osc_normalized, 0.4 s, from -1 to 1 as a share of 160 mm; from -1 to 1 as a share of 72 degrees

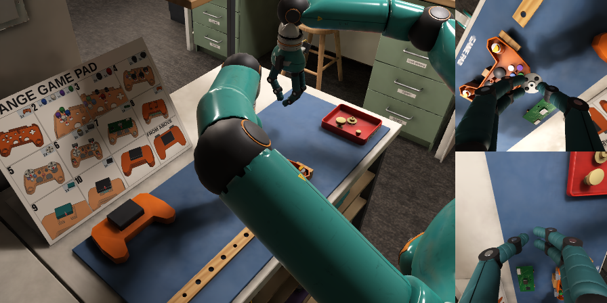R 612 -285 102, 0 0 -100, -100 4 0, 7, tips 0 -12 146, 12 12 146, -12 12 147. L 546 -3 94, 1 1 -100, 80 59 1, 19, tips 0 19 145, 12 -18 147, -12 -18 146. Base. Camera 147 525 720, 47 -58 -66, -78 -63 0

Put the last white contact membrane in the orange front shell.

[0.000, 0.000, 0.000, 0.000, 0.000, 0.000, 0.89, 0.000, 0.000, 0.000, 0.000, 0.000, 0.000, 0.000, 0.000, 0.000, -0.165, -0.081, -0.147, -0.006, 0.001, 0.004, 0.93, 0.000, 0.000, 0.000, 0.000, 0.000, 0.000, 0.000, 0.000, 0.000, 0.000, 0.000, 0.000]
